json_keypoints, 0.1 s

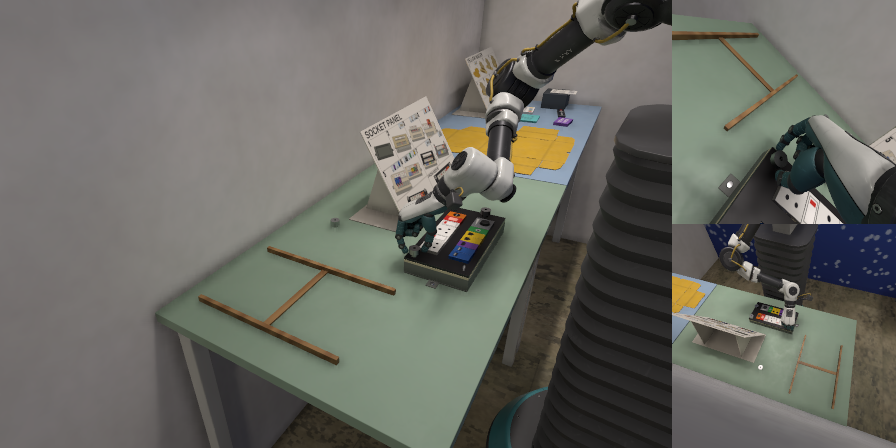R 197 -479 64, 0 0 -100, 27 -96 0, 14, tips 7 26 124, 23 66 126, 7 44 69, -10 41 63, -21 41 56. Base. Camera 963 -96 599, -69 -54 -48, -60 80 -4
{"arm": {"points": [196.8, -479.4, 184.3, 192.3, -462.8, 64.3, 201.5, -495.7, 64.2], "thumb": [7.1, 26.1, 124.3], "index": [23.1, 66.1, 125.6], "middle": [7.0, 44.5, 69.1], "ring": [-10.1, 40.7, 62.7], "little": [-21.0, 40.9, 55.6]}, "base": [0.0, 0.0, 0.000]}

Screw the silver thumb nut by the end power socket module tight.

{"arm": {"points": [196.4, -479.6, 184.3, 193.3, -468.3, 64.3, 199.6, -490.7, 64.3], "thumb": [0.1, 34.8, 124.3], "index": [29.6, 57.9, 125.1], "middle": [7.0, 44.4, 68.3], "ring": [-10.1, 40.7, 62.8], "little": [-20.9, 40.9, 55.6]}}
